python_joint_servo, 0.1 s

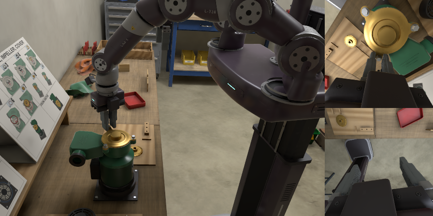R joints 43 3 21 127 0 29 -43, 256 -374 391, 0 0 -100, 0 -100 0, 94. L joints -28 59 18 63 0 40 143, 501 -47 220, -1 0 -100, 91 42 -1, 17. Torso joints 909. Base. Camera 531 716 732, -23 -83 -50, -97 23 6
right.servo_j([0.755, 0.054, 0.362, 2.211, -0.002, 0.515, -0.754])
right.gripper.move(0.094)
left.servo_j([-0.489, 1.027, 0.312, 1.101, 0.005, 0.705, 2.492])
left.gripper.move(0.017)
torso.move(0.909)
base.move(0.000, 0.000, 0.000)

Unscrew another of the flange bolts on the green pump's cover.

left.servo_j([-0.488, 1.028, 0.309, 1.099, 0.004, 0.711, 2.457])
left.gripper.move(0.024)
